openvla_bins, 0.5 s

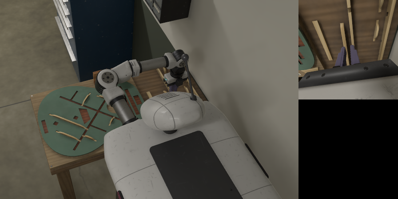R 121 -49 1765, -8 62 78, 88 -33 35, 14. Base. Camera 1404, 7 -62 -78

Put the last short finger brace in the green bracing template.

186 104 162 126 144 148 32 128 128 128
